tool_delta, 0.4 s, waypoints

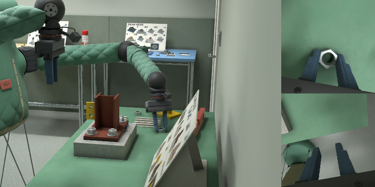R -263 267 1222, 0 100 0, -15 0 -99, 28. L 98 584 1707, 10 93 -36, -96 0 -26, 29. Camera 602, 0 24 97, 100 -2 0

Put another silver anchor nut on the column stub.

R500500500500500499500 L503501491500500500471
